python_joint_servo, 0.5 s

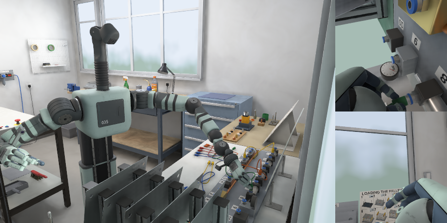R joints 147 124 58 120 36 -10 -54, 446 -389 320, 57 72 -41, 81 -38 46, 17, tips 13 19 105, 13 60 105, 5 37 62, -8 34 55. L joints 87 45 57 67 -4 9 -133, 709 330 82, 66 40 -63, -58 81 -9, 1, tips 13 -30 104, 13 -49 105, 6 -38 53, -9 -37 47. Torso joints 792. Base. Camera 1168 -483 632, -75 61 -25, 63 78 -1
right.servo_j([2.565, 2.169, 1.009, 2.100, 0.636, -0.176, -0.935])
right.gripper.move(0.017)
right.move_thumb(0.013, 0.019, 0.105)
right.move_index(0.013, 0.060, 0.105)
right.move_middle(0.005, 0.037, 0.062)
right.move_ring(-0.008, 0.034, 0.055)
left.servo_j([1.513, 0.777, 0.994, 1.172, -0.073, 0.154, -2.315])
left.gripper.move(0.001)
left.move_thumb(0.013, -0.030, 0.104)
left.move_index(0.013, -0.049, 0.105)
left.move_middle(0.006, -0.038, 0.053)
left.move_ring(-0.009, -0.037, 0.047)
torso.move(0.792)
base.move(0.000, 0.000, 0.000)

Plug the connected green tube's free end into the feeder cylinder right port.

right.servo_j([2.568, 2.164, 1.003, 2.098, 0.633, -0.173, -0.933])
right.move_thumb(0.012, 0.019, 0.104)
right.move_middle(0.005, 0.036, 0.062)
right.move_ring(-0.008, 0.034, 0.054)
left.servo_j([1.497, 0.767, 0.992, 1.148, -0.072, 0.141, -2.309])
left.gripper.move(0.000)
left.move_thumb(0.022, -0.056, 0.092)
left.move_index(0.019, -0.024, 0.091)
left.move_ring(-0.009, -0.036, 0.047)
